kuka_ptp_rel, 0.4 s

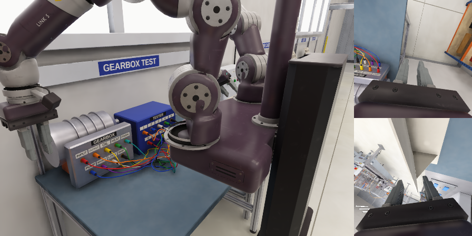R joints 27 30 12 118 116 -51 -71, 264 -469 1144, -43 -57 -70, 86 -1 -51, 50. L joints 41 -12 66 72 0 54 -40, 329 422 1176, 0 0 -100, -1 100 0, 25. Torso joints 889. Base. Camera -201 578 1431, 58 -73 -36, -79 -62 0

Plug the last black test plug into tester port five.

R: PTP_REL {A1 5.21, A2 3.00, A3 3.01, A4 -1.22, A5 -8.36, A6 3.12, A7 5.17}
L: PTP_REL {A1 0.03, A2 0.09, A3 -0.01, A4 -0.07, A5 0.01, A6 0.01, A7 -0.04}
